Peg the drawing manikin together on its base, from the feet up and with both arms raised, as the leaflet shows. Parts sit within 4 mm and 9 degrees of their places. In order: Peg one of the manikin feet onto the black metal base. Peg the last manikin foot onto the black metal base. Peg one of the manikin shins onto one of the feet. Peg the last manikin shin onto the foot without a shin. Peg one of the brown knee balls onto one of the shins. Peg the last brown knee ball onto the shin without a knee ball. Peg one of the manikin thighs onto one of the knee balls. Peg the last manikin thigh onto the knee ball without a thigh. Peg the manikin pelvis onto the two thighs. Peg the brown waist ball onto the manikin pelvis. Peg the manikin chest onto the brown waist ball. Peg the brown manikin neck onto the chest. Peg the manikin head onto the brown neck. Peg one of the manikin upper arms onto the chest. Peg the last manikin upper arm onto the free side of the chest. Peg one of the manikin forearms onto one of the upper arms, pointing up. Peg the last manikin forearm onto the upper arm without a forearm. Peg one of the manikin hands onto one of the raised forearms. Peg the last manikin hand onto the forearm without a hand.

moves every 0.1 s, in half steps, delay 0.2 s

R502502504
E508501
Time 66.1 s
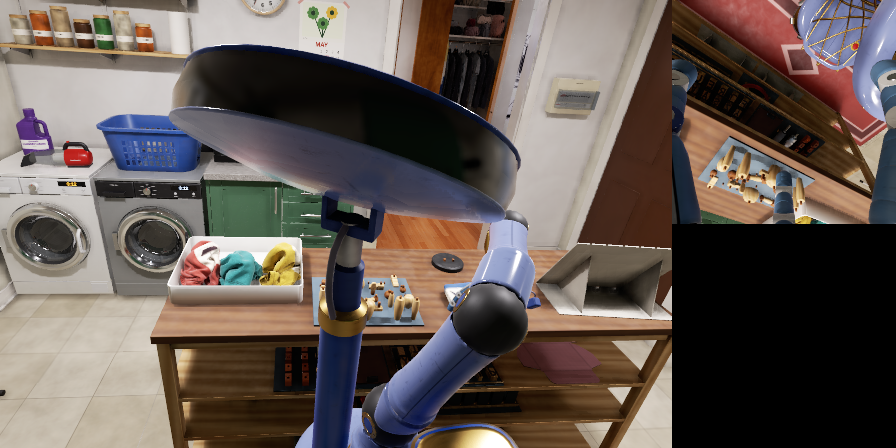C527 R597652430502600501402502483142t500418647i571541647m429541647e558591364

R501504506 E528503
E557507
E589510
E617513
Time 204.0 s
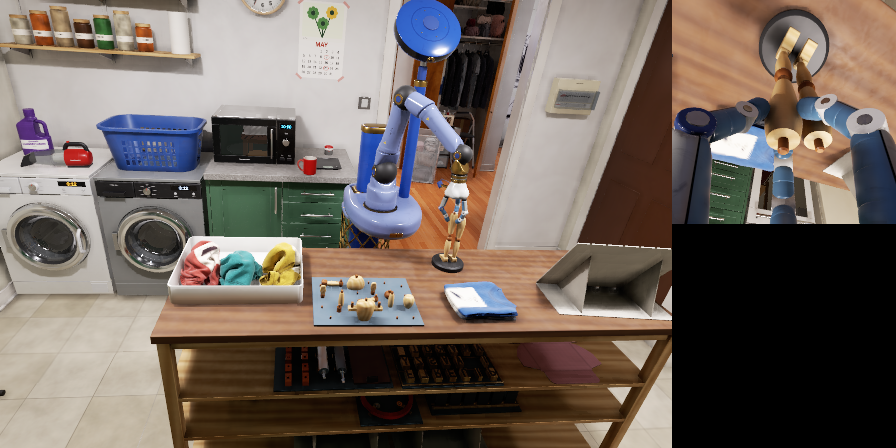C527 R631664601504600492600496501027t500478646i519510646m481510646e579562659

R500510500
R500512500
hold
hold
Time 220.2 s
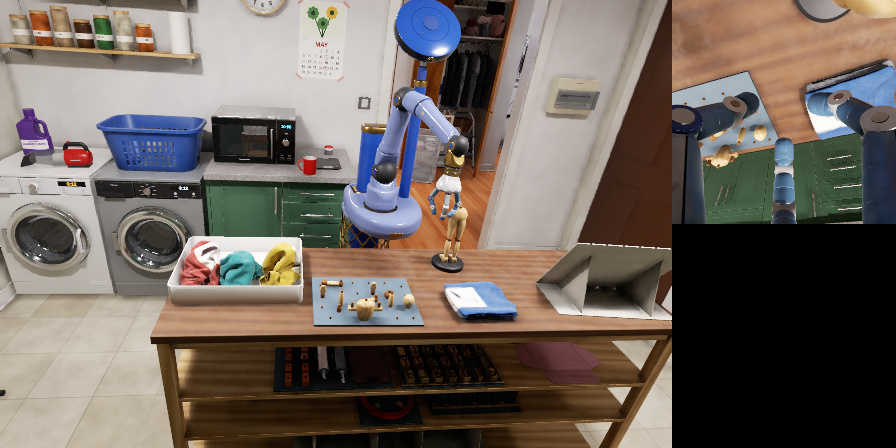C527 R611653581495600493571499430043t500469646i526515646m475514646e579563654

R441554443500518498500m498501500
R444554442500518498500
R442556441500516498500
R440556441500516498500
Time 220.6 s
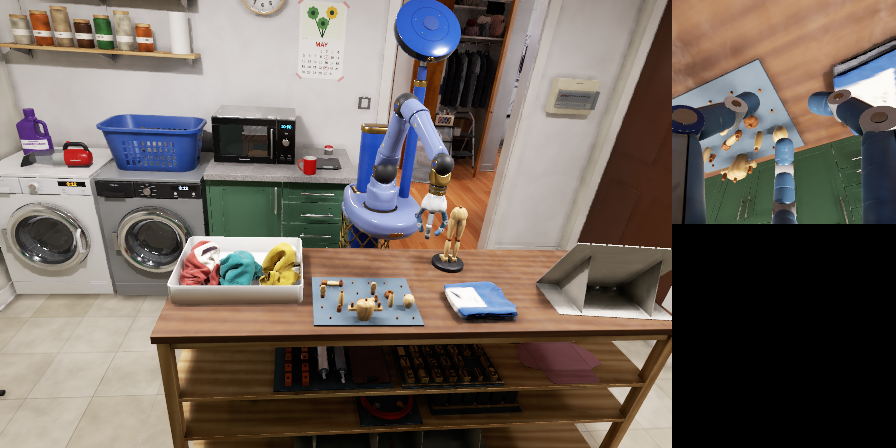C527 R598666568497600495561498421047t500469647i527516646m473516647e578568641

R440556441502518498500
R438556441502518498500
R437558443500516498500
R439558447500516498500
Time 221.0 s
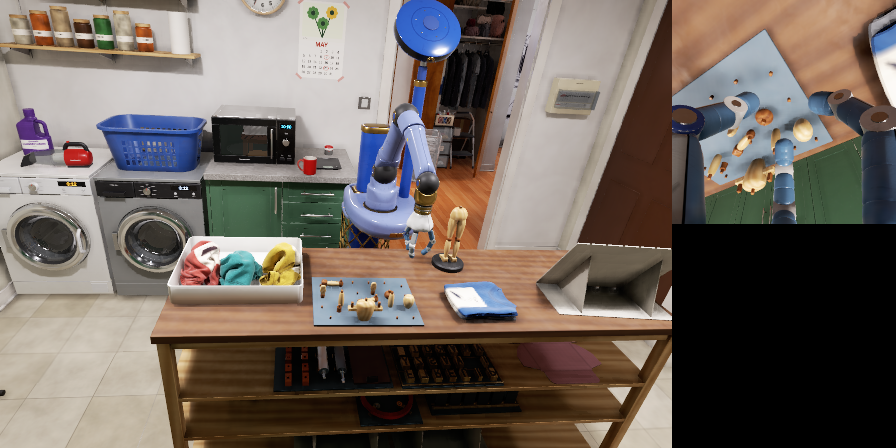C527 R584678555498600498550499414047t500468647i527516646m473516647e575576627

R442552453500516498500
R449546458500512498500
R466544471500508500500
R482546483498506500500
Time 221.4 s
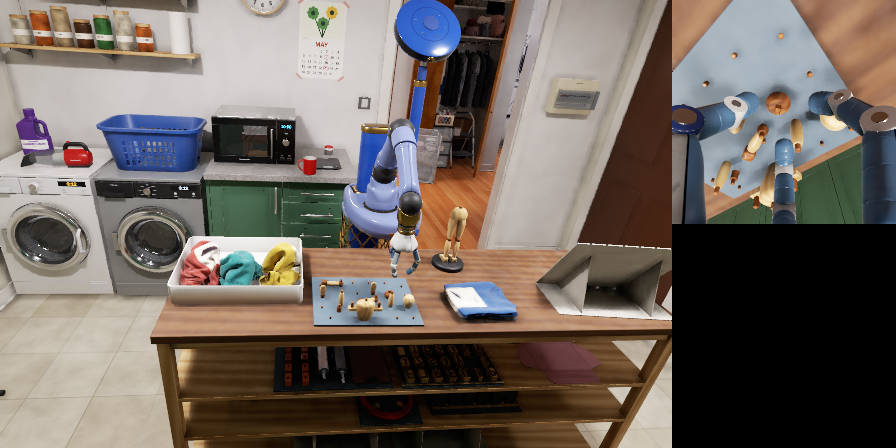C527 R570691544499600500539501408047t500468647i527516646m473516647e570587614

R495538493
R498524500
R500510500
R502502500500500500500
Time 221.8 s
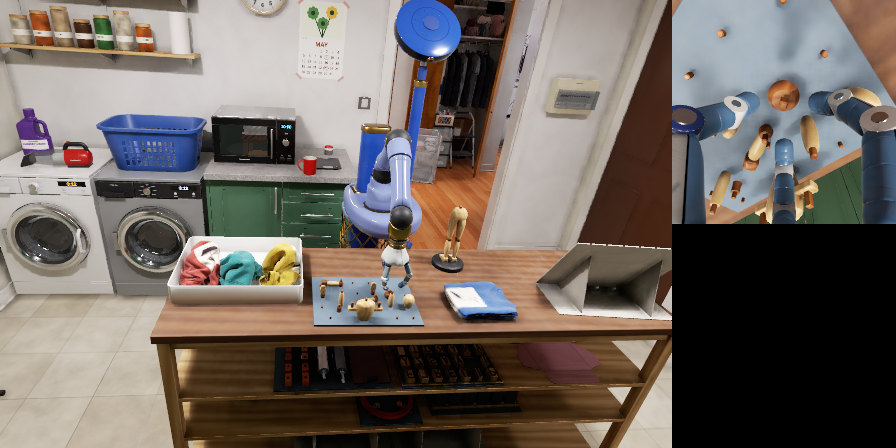C527 R565701539500600501535501406047t500468647i527516646m473516647e568594608

hold
R500500500
hold
R498508500
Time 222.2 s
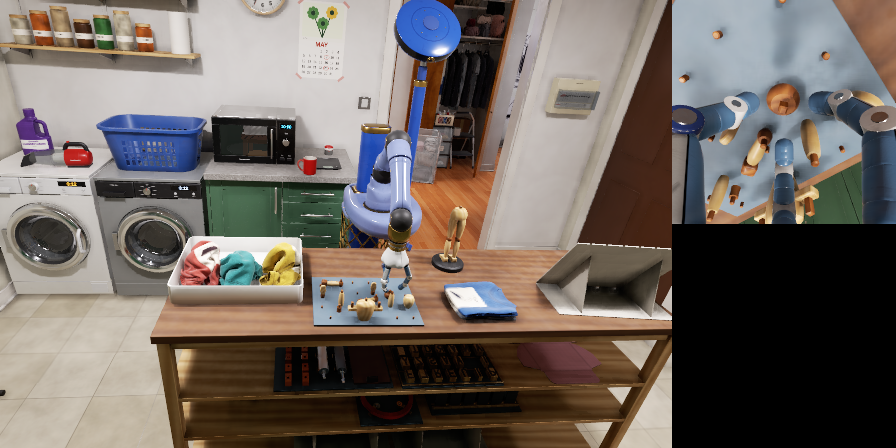C527 R566702539500600500535500406047t500468647i527516646m473516647e568595607

R498518500
R498530502
R500538502
R500530502
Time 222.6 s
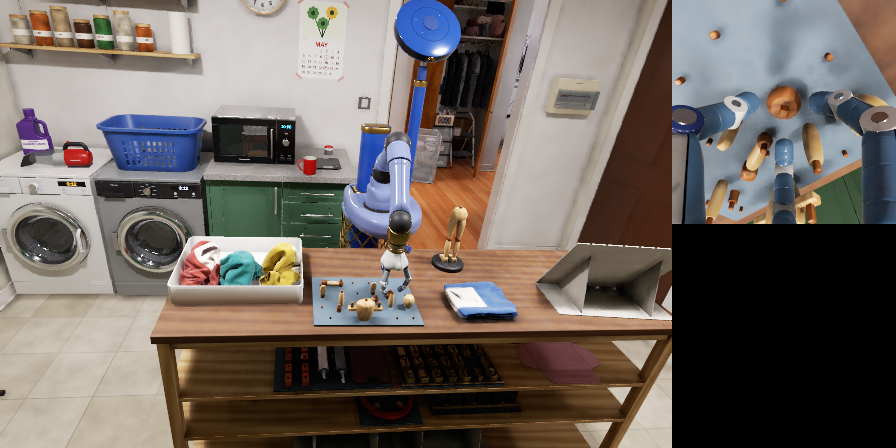C527 R565705539500600501535500406047t500468647i527516646m473516647e568596607

R500518500
hold
R500502500
Rt500503500i498499500m502498500
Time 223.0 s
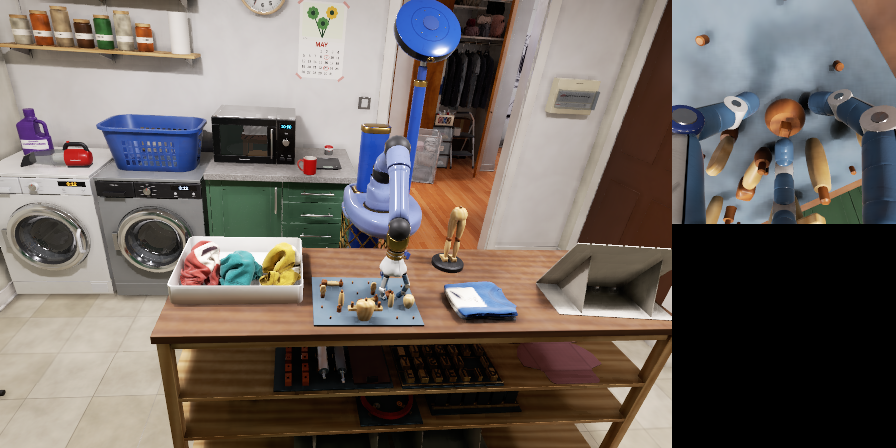C527 R565711540500600500535500406047t500468647i527516646m473516647e567599604

Rt500505500i496498500m504497500
Rt500505500
Rt500505500i496498500m504498500
Rt500505500i496498500m504498500
Rt500504500i496498500m504498500
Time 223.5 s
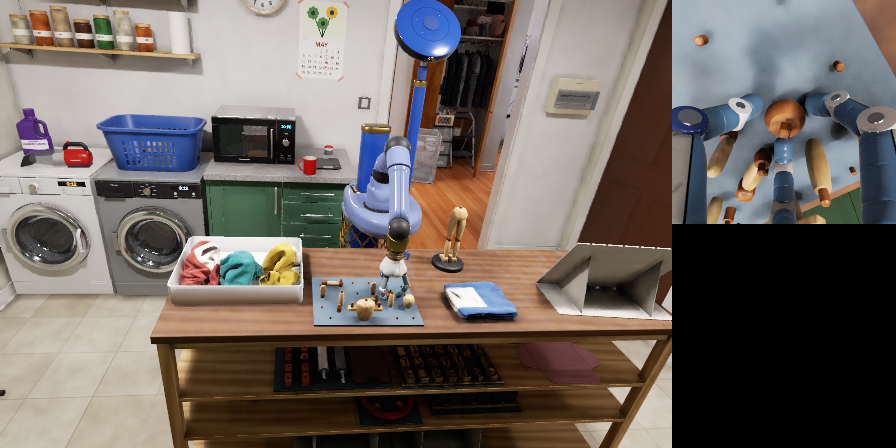C527 R565711540500600500535500406040t500473647i525514646m475514647e567599604

Rt500501500i499499500m501499500
Rt500504498i495497498m505497498
Rt500507497i491495496m510495496
Rt500508497
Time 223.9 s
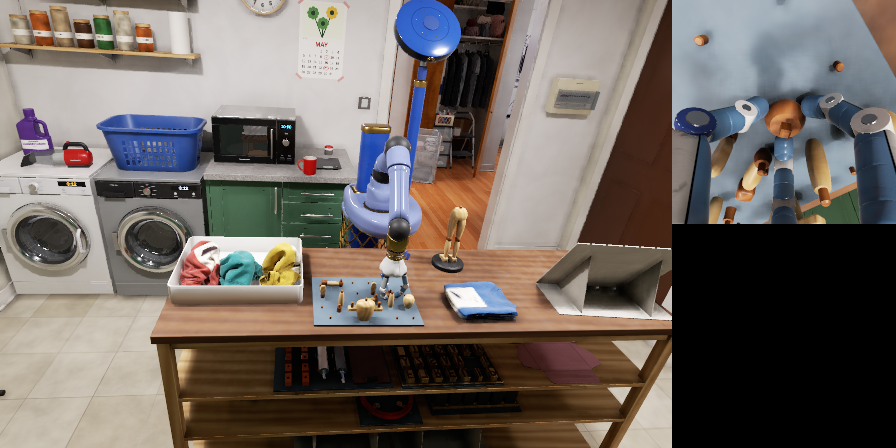C527 R565711540500600500535500406033t500477647i522512647m478512647e567599604

Rm509495496
R500496500
R498492500
R498486500i491495496
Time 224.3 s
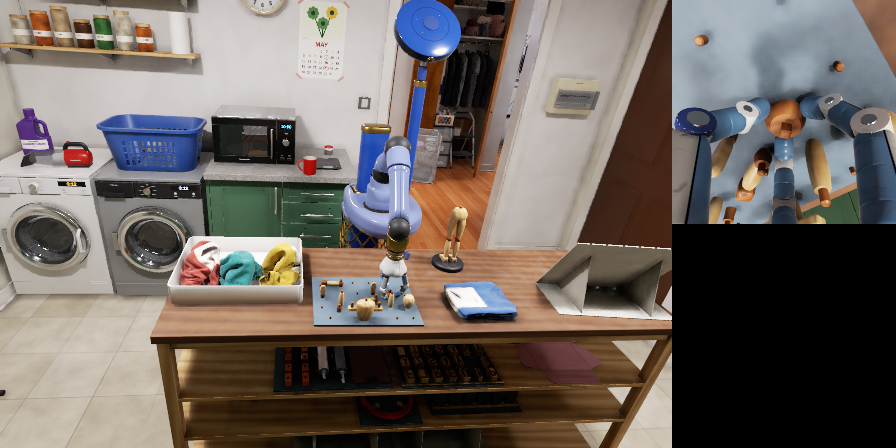C527 R565711540500600500535500406030t500478646i521512646m480512646e567599604

R500480500
R500470500
R500462500
R500462502
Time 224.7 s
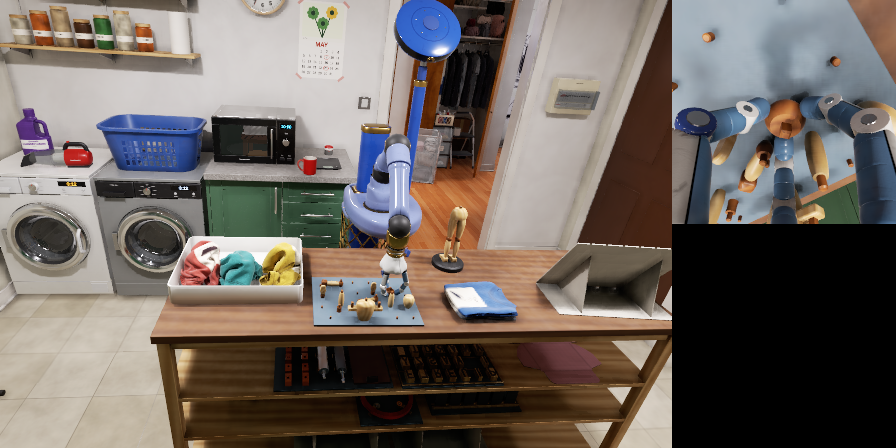C527 R565707540500600500535500406030t500478646i520512646m480512646e567597605

R500468500
R500482500
hold
hold
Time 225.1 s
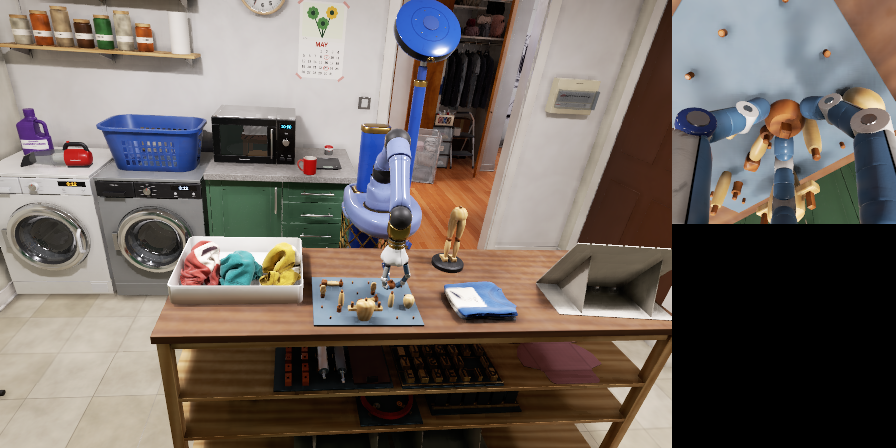C527 R565700540500600500535500406030t500478646i520512646m480512646e567594608

hold
R509490507500496500500
R520478517500492500500
R536462533500486500500
R552450548500478500500
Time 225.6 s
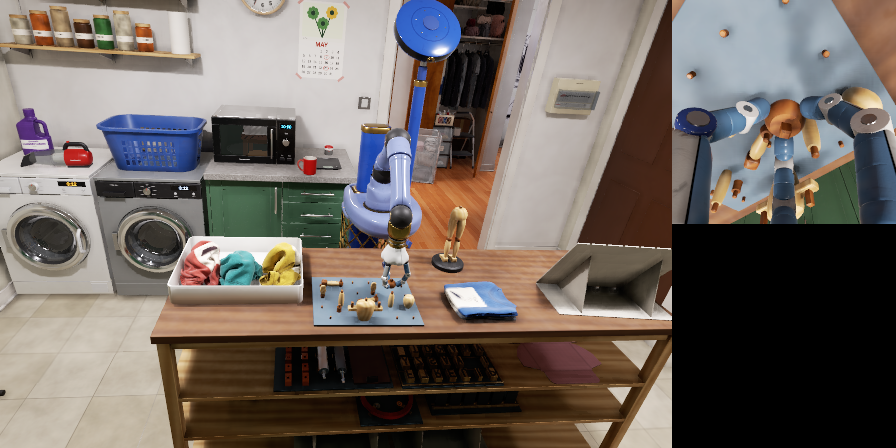C527 R566699540500600500536500407030t500478646i520512646m480512646e568592609

R561444557500476500500
R562442559502474500500
R562440559502474500500
R560440559502474500500
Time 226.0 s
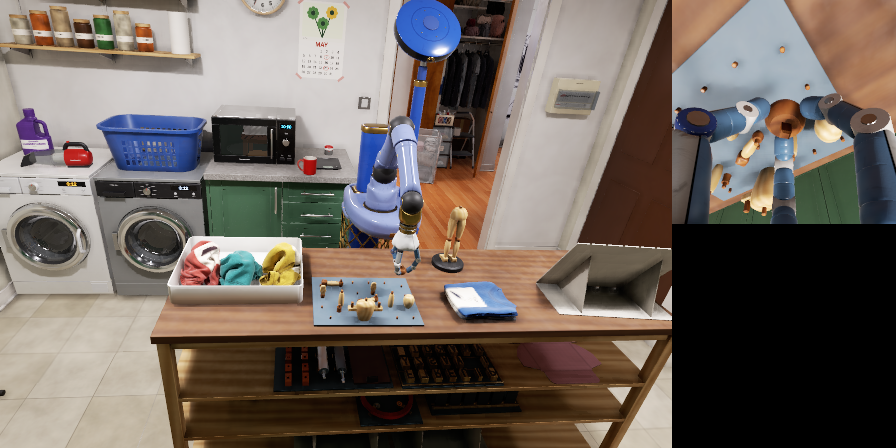C527 R576689550500600499549499413030t500478646i520512646m480512646e571582619

R562436559502474498500
R561434557502474498500
R561436555502474500500
R567438556502474500500
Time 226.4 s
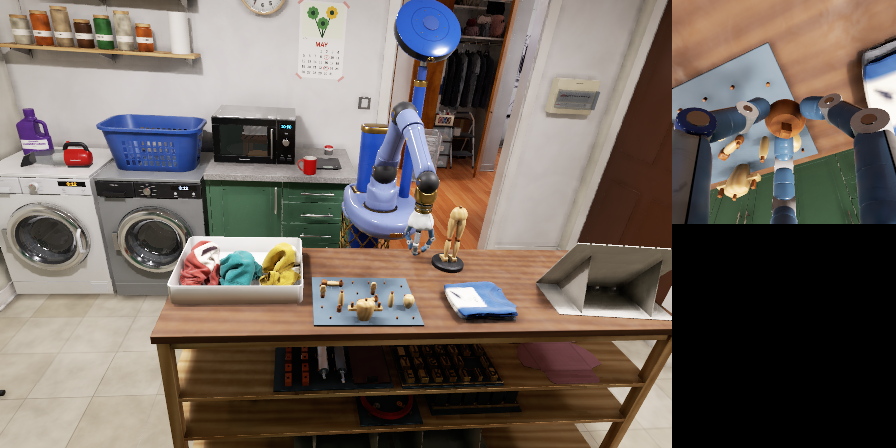C527 R590675563500600499565499424030t500478646i520512646m480512646e575572632

R569438556502474498500
R569438554502474498500
R569438554502474500500
R567438556502474500500
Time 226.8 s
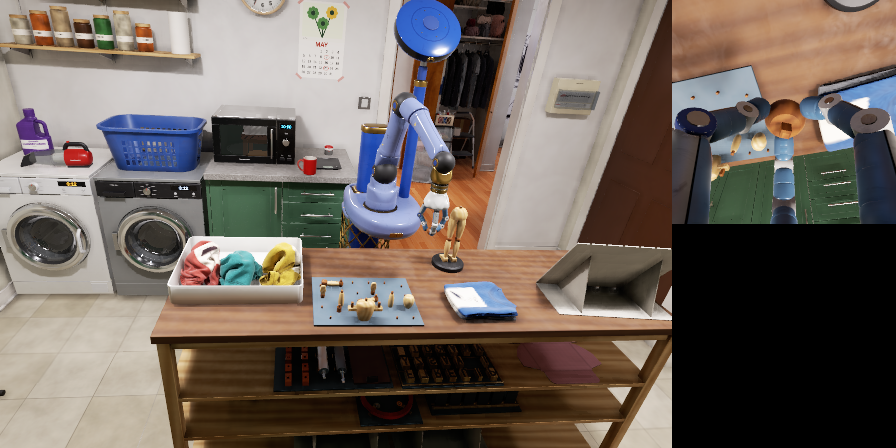C527 R604661575500600499579499439030t500478646i520512646m480512646e577566645

R564438560502474500500
R560438559502476498500
R557440555500476498500
R554446548500478500500
